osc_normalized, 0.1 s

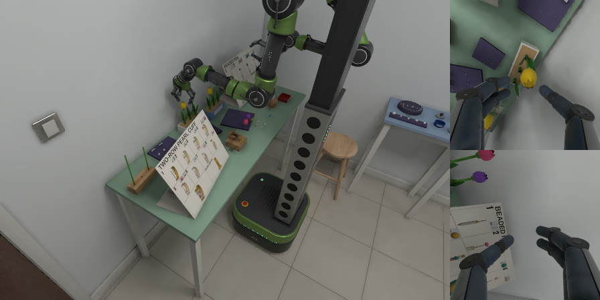R 381 -212 384, 98 2 -18, 18 0 98, 36, tips 0 -27 145, 12 26 147, -12 26 147. L 546 234 219, 11 -19 -97, 92 40 3, 45, tips 0 32 145, 12 -31 146, -12 -30 146. Base. Camera -267 1138 983, 38 -62 -68, -84 -54 3

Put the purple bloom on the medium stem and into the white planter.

[0.000, 0.000, 0.000, 0.000, 0.000, 0.000, 0.43, 0.000, 0.000, 0.000, 0.000, 0.000, 0.000, 0.000, 0.000, 0.000, -0.082, -0.111, -0.005, -0.006, 0.000, 0.007, 0.27, 0.000, 0.000, 0.000, 0.000, 0.000, 0.000, 0.000, 0.000, 0.000, 0.000, 0.000, 0.000]
